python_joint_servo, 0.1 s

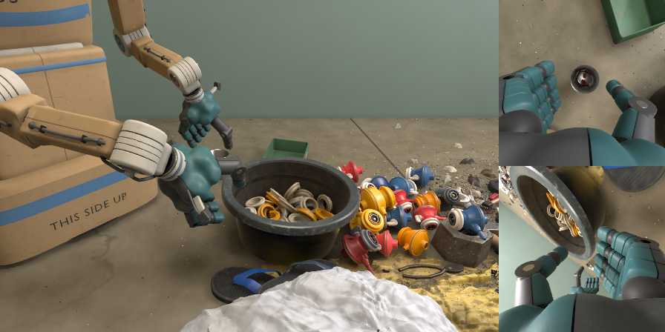R joints 53 -8 66 39 -79 133, 599 161 213, -7 74 -67, -51 -60 -61, 55, tips 0 -42 180, 43 39 183, 14 39 183, -14 39 183, -43 39 183. L joints -9 20 124 -7 -92 -163, 264 438 157, -6 42 -90, 99 13 -1, 99, tips 0 64 181, 43 -61 184, 14 -61 184, -14 -61 184, -43 -61 184. Torso joints 5. Camera 1077 -293 624, -58 66 -47, 74 67 2
right.servo_j([0.931, -0.142, 1.153, 0.685, -1.386, 2.315])
right.gripper.move(0.055)
right.move_thumb(0.000, -0.042, 0.180)
right.move_index(0.043, 0.039, 0.183)
right.move_middle(0.014, 0.039, 0.183)
right.move_ring(-0.014, 0.039, 0.183)
right.move_little(-0.043, 0.039, 0.183)
left.servo_j([-0.159, 0.347, 2.157, -0.124, -1.608, -2.847])
left.gripper.move(0.099)
left.move_thumb(0.000, 0.064, 0.181)
left.move_index(0.043, -0.061, 0.184)
left.move_middle(0.014, -0.061, 0.184)
left.move_ring(-0.014, -0.061, 0.184)
left.move_little(-0.043, -0.061, 0.184)
torso.move(0.005)

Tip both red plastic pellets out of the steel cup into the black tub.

right.servo_j([0.931, -0.141, 1.143, 0.688, -1.382, 2.311])
right.gripper.move(0.056)
right.move_thumb(0.000, -0.043, 0.180)
right.move_index(0.043, 0.040, 0.183)
right.move_middle(0.014, 0.040, 0.183)
right.move_ring(-0.014, 0.040, 0.183)
right.move_little(-0.043, 0.040, 0.183)
left.servo_j([-0.158, 0.344, 2.149, -0.125, -1.604, -2.850])
left.gripper.move(0.100)
left.move_thumb(0.000, 0.065, 0.181)
